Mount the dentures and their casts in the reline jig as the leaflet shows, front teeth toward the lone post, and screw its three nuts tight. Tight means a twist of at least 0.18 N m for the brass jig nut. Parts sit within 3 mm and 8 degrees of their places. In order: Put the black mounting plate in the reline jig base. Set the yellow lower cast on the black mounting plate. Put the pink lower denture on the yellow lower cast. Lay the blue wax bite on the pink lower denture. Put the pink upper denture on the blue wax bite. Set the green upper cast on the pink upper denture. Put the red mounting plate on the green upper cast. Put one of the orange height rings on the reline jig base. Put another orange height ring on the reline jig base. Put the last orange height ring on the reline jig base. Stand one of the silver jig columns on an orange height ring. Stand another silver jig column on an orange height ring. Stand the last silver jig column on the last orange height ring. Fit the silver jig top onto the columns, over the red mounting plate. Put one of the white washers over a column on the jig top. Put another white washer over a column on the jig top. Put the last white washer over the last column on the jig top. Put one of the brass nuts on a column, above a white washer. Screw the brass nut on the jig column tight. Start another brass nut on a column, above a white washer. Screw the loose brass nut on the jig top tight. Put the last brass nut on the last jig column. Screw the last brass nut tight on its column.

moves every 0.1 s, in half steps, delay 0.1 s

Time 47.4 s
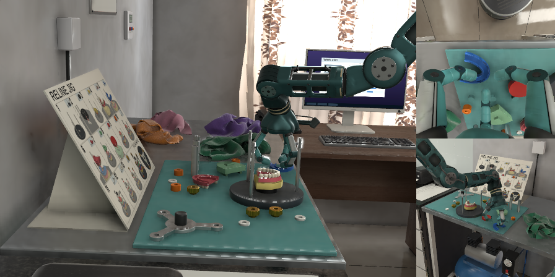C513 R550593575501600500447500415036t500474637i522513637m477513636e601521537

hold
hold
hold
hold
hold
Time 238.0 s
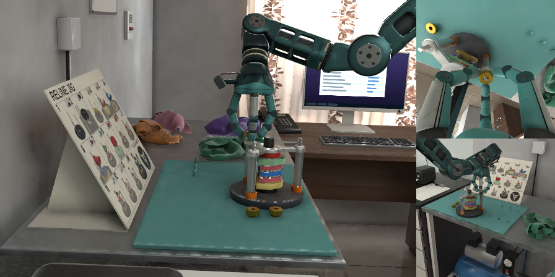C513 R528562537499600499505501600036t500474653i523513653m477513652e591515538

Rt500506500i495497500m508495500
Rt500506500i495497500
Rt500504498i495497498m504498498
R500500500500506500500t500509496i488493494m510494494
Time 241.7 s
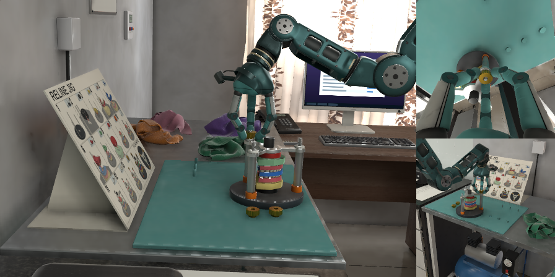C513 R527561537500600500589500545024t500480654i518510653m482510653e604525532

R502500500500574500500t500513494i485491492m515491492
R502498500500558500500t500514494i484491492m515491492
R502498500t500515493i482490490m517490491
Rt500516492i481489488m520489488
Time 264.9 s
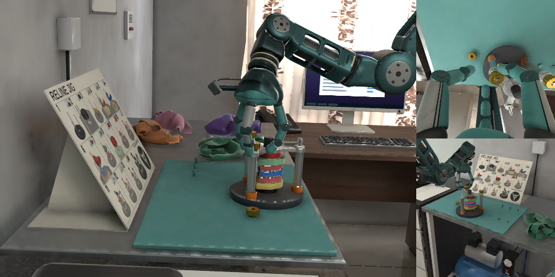C513 R527562505499600500545500589048t500469652i531518654m474515653e599523522

R502500514i494497498
R474496518500494498500i493496498
R472496514500462500500
R486500506500428500500i499500500
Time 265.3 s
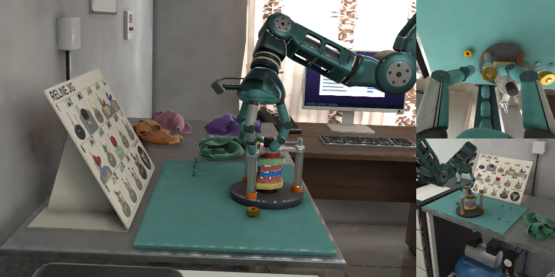C513 R528561508500600500544500590045t500469652i527516652m473515652e599522523

R496502502500412500500i501501500
R500498500500416500500
R502498500500448500500
R500498498500482500500
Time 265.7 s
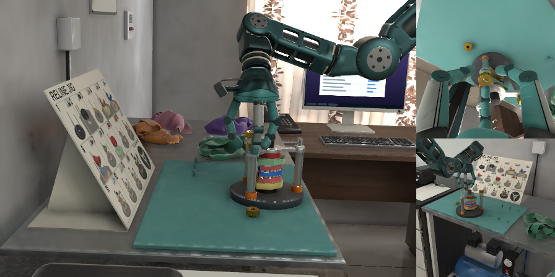C513 R526561509499600500487500599045t500469652i526515652m473515652e589515524

hold
hold
hold
hold
R500500502
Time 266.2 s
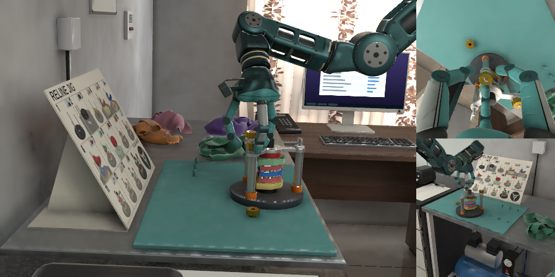C513 R526561509499600500479500598045t500469652i527515652m473515652e588513524

hold
hold
R500502500
hold
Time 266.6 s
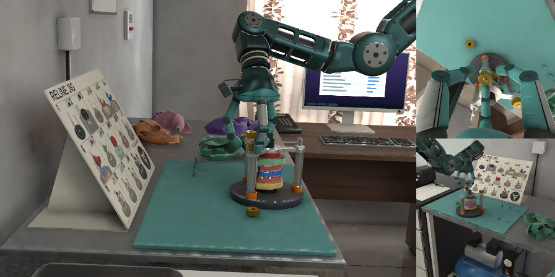C513 R526561509499600500480500598045t500469652i527515652m473515652e588513524

hold
R502500500t500506500i496498500m505497500
R504500500500502500500t500511500i491495500m509495500
Rt500512500i491495500m510494500
Ri490494500m509495500
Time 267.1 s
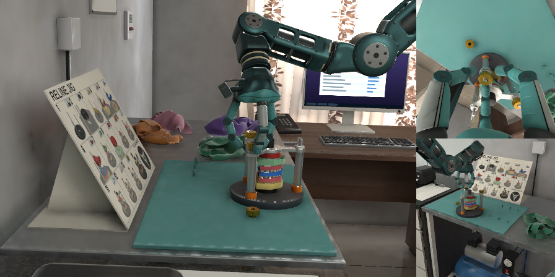C513 R526562509499600500480500598037t500474653i524514652m477513652e588514524

Rt500505500i496498500m505497500
R500500500500506500500t500500499m500500499
R500500502500540500500t500507497i493496496m509495495
R500500502500578500500t500513493i485491491m517490490
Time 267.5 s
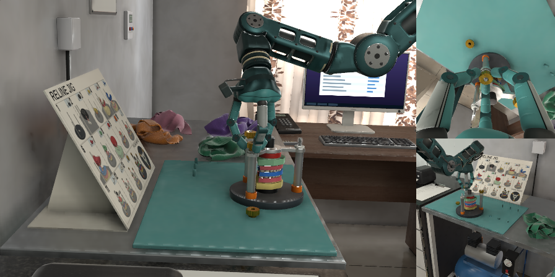C513 R526561509499600500482500598024t500480653i518510653m482510653e588514524

R502500500500596500500t500514494
R502498500500598500500t500514494
R502498502500598500500t500515493i483490490m518490490
R502498502500598500500t500516492i481489489m519489489
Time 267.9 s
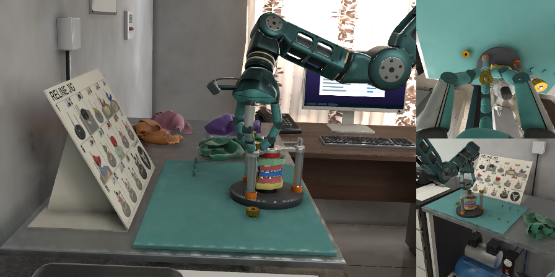C513 R526562509500600500545500589021t500481652i517510652m484509652e598522523

R502498502500598502500t500517491i480488488m520488488
R502498502502592502500
R502498500502558502500t500517492
R502498500500522500500
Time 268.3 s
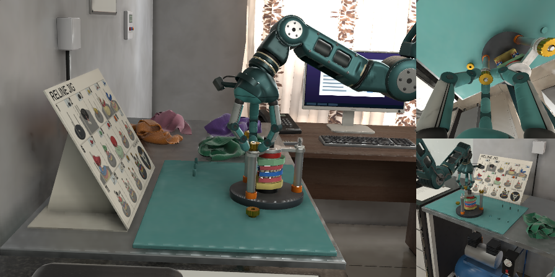C513 R526562509500600500592500538021t500481652i516509652m484509652e605526520

R502498502500504500500
hold
Rt500513494i485491492m515491492
R502498500502502500500t500504499i495497498m505497498
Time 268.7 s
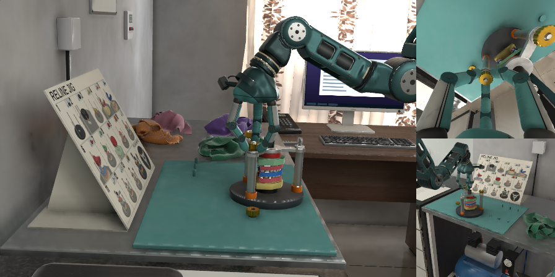C513 R526562509499600500596501529021t500481652i516509651m484509652e606526519

Rt500499500i501500500m499500500
R502498502500502500500t500499500
Rt500499499i501501499m499501499
Rt500498499i502501499m498501499
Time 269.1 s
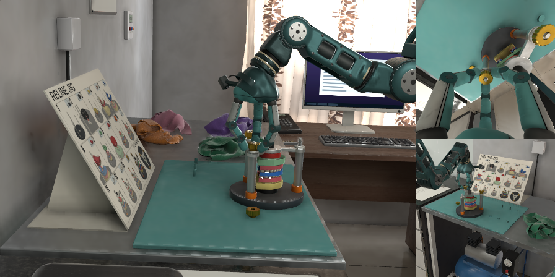C513 R526561509499600500596501529025t500479653i518510652m482510652e605526519

R502500500500492498500t500496499i504503500m496502500
R502500500500456498500t500495500m496503501
R502500500500420500500i503502501
R500500502500406500500t500499501
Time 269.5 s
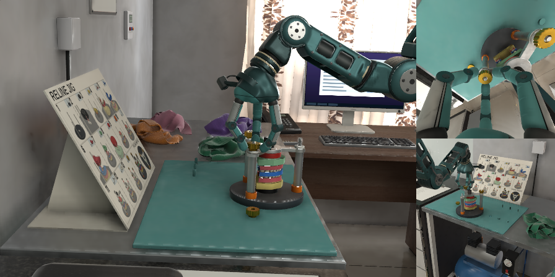C513 R527562509500600500591500541032t500475652i521512652m479512652e605526520

R498500502500402500500
R498500500498400500500
R498500500498400500500
R498500500500400500500
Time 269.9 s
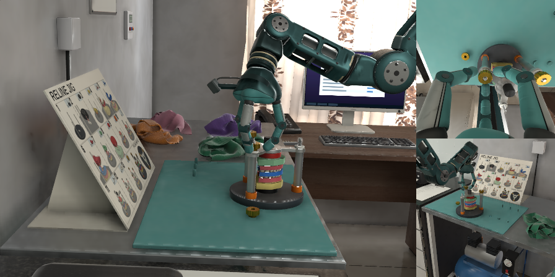C513 R527562510500600501541500591035t500474653i522513652m478513653e598522524

R498498500500408500500
R500498498498444498500
R500498498498480498500
R500500500
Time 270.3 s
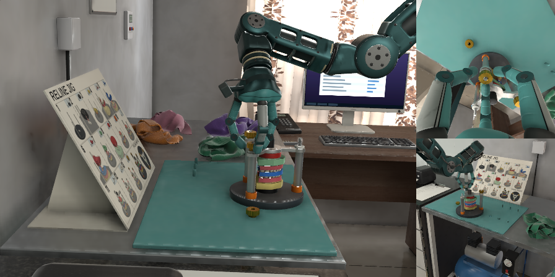C513 R527562510500600500481500598035t500474653i522513652m478513653e589514524

hold
Rt500504500i498499500m503498500
Rt500506500i493496500m505497500
R500500500500502500500t500506500i496498501
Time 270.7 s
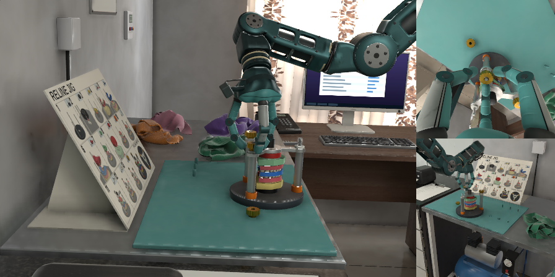C513 R527561509500600499479501598034t500475653i522513652m478513653e588514525

Rt500506500i496498500m505497500
Rt500502499i499499499m501499499
Rt500506497i492495496m507496497
R500502502502508500500t500510495i486492493m512493493
